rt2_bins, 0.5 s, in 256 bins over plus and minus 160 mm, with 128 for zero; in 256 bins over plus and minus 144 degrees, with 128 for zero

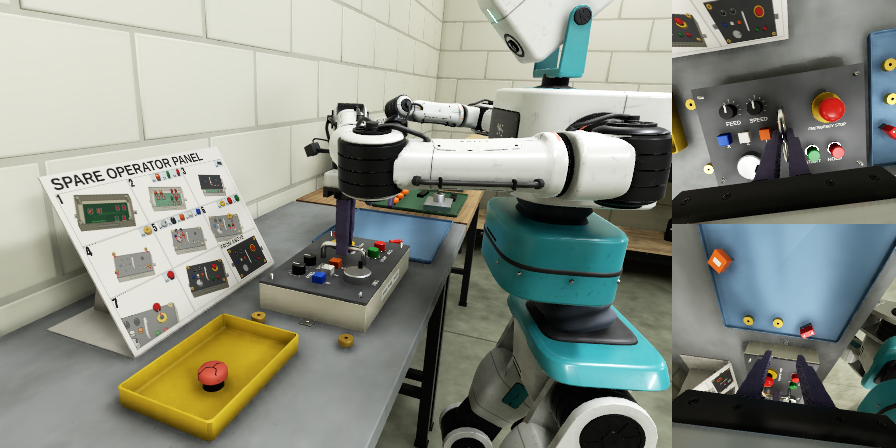R 357 -275 131, 13 48 -87, -97 26 0, 46. L 419 -34 88, 0 0 -100, -26 -97 0, 12. Base. Camera 336 829 407, 11 -95 -30, -99 -13 3

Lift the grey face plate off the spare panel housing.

0 132 143 128 128 128 128 164 126 164 156 128 128 132 255 128 128 128
